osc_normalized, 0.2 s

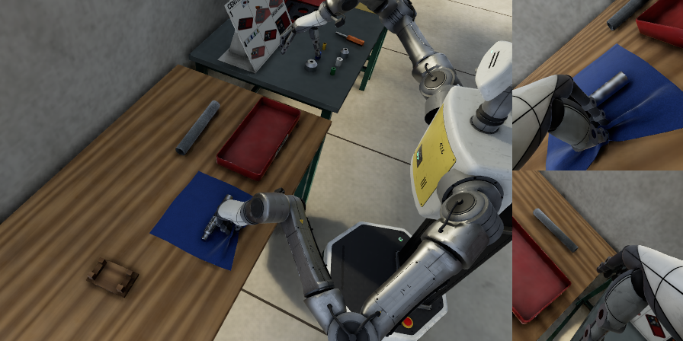R 539 -378 1069, 0 0 -100, 100 0 0, 104, tips 9 -10 133, 25 112 135, 7 113 135, -11 113 131. L 652 214 837, 1 0 -100, -95 31 -1, 0, tips 16 -38 135, 25 -54 135, 7 -54 135, -11 -51 131. Base. Camera 534 756 1803, 7 -62 -78, -98 -17 5

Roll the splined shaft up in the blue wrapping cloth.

[0.000, 0.000, 0.000, 0.000, 0.000, 0.000, -1.00, 0.000, 0.000, 0.000, 0.000, 0.000, 0.000, 0.000, 0.000, 0.000, 0.000, 0.000, 0.000, 0.000, 0.000, 0.000, 0.000, 0.000, 0.000, 1.00, 0.007, -0.071, -0.032, -0.007, 0.036, -0.019, -0.003, 0.014, -0.005, 0.000, 0.000, 0.000, 0.000, 0.000, 0.000]
